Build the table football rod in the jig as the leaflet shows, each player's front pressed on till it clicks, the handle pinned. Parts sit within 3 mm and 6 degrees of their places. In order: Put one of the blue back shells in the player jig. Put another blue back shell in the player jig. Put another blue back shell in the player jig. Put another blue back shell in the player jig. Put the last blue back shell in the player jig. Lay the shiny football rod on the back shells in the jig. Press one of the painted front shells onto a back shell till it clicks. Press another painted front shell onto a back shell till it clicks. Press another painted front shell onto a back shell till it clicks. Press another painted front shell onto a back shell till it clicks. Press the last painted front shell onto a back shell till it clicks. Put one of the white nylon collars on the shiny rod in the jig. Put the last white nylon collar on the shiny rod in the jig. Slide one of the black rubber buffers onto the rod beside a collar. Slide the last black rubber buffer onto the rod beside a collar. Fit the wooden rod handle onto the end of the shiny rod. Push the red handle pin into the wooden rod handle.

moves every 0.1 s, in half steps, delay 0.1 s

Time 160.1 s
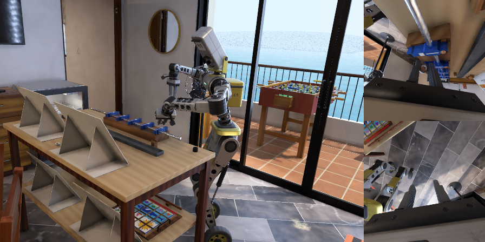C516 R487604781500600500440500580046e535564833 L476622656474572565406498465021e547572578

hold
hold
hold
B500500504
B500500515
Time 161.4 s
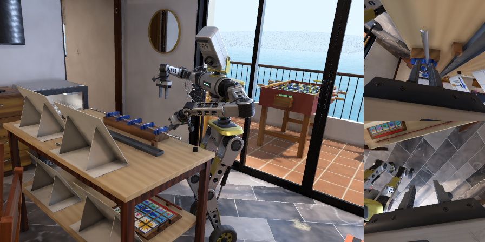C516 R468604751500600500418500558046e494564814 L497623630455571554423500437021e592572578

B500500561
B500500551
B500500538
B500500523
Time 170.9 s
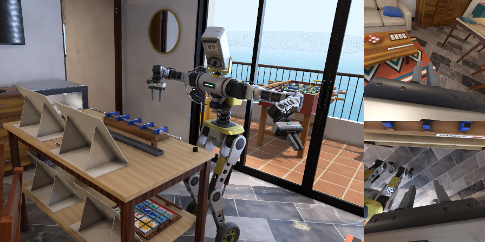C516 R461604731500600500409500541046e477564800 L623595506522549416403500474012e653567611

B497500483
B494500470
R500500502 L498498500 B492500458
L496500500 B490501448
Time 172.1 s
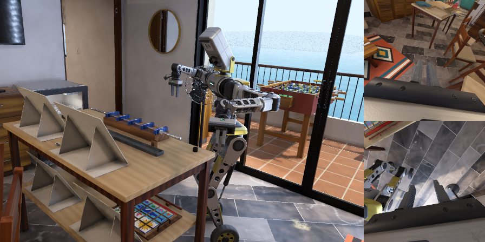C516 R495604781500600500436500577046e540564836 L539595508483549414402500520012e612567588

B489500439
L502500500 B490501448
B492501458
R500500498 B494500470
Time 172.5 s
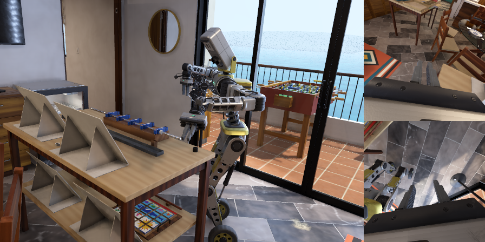C516 R514604796500600500451500587046e569564842 L507595520467549419407500537012e594567585

R498500498 L502500498 B497500482
B500500492
L502502498 B505500490
R498500500 B512500479
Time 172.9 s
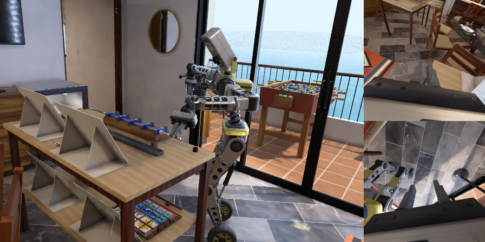C516 R521604800500600500457500590046e578564843 L497595525462549421410500543012e587567585

L496500502 B521499465
R498502502 B528499453
L494500502 B534498442
B538498434
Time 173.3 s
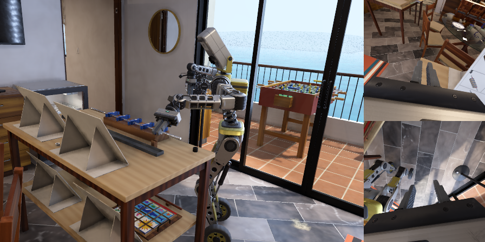C516 R522604807500600500466500594046e582564844 L472595535455549425414500552012e569567586

L498498504 B541497428
R500500502 B543497425
B544497425
L500500500 B543497427
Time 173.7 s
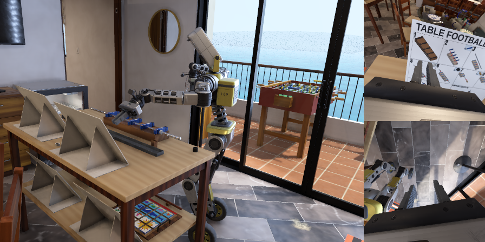C516 R526604822500600500486500599046e593564845 L420595567440549436427500568012e525566597

B540497431
B535498438
B530498447
L504500496 B524499458
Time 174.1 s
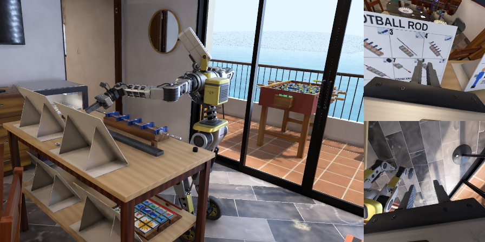C516 R533604837500600500507500600046e604564845 L377595608429549450443500582012e486566615

B517500471
R500500498 B509500484
R498500498 L502500494
hold
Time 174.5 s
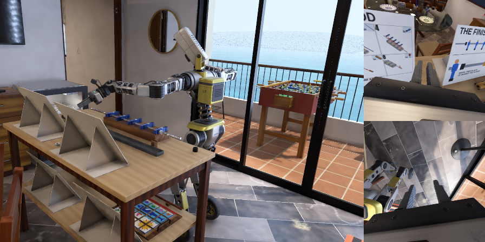C516 R538604842500600500516500599046e609564844 L360595629424549457451500587012e470566627

hold
L500500500
R500500500
hold
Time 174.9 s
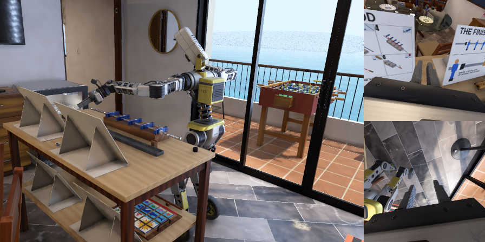C516 R538604842500600500516500599046e608564844 L361595629424549457451500587012e470566626

hold
L484512491
L467526482
L451538475
L448544471
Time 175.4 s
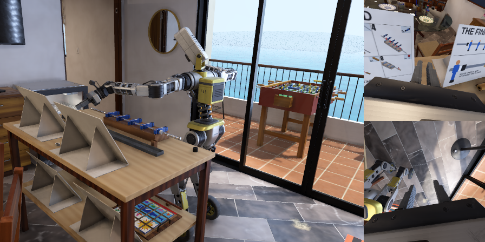C516 R538604842500600500516500599046e608564844 L358597627424549457451500587012e468566627

L457536476
L471524484
L484512493
hold
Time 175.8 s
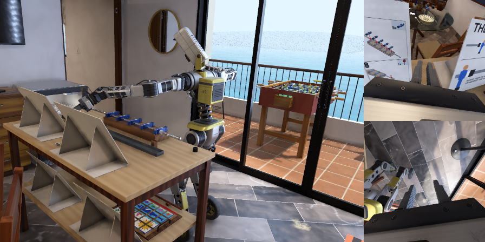C516 R538604842500600500516500599046e608564844 L348605622424549457451500587012e459566632

hold
hold
hold
L485510489500500500488
L467522480
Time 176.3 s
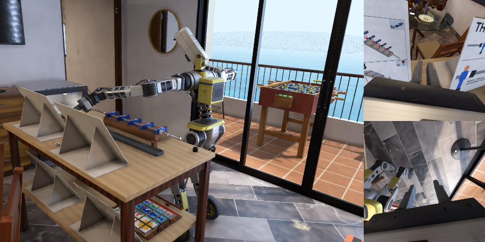C516 R538604842500600500516500599046e608564844 L348605622424549457451500587012e459566632

L459528476
L464526472
L490516469
L520508469
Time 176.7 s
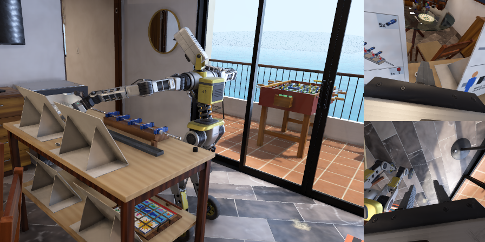C516 R538604842500600500516500599046e608564844 L340611616424549457451500587000e452566637

L536500468
L536498470e535502478
L536500472e535506478
L537498476
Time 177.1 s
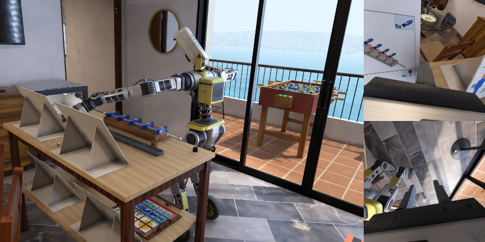C516 R538604842500600500516500599046e608564844 L346611610424549457451500587000e457566633

L540486500
L541472524
L534470532
L525478525
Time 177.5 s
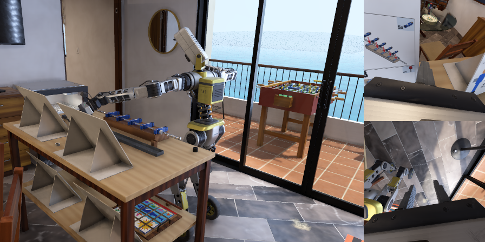C516 R538604842500600500516500599046e608564844 L354608610424549457451500587000e466566628

L513488515
hold
hold
hold
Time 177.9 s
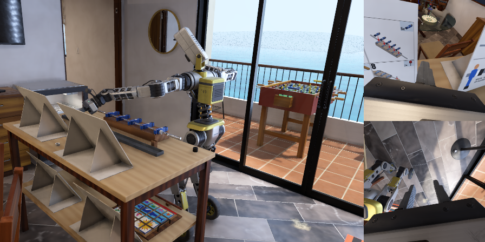C516 R538604842500600500516500599046e608564844 L358605613424549457451500587000e470565626

L513502521502500494540e506504498
L532502544507500488500e514500493
L548500569511500483500e516498493
L559500586513500477500e516498493
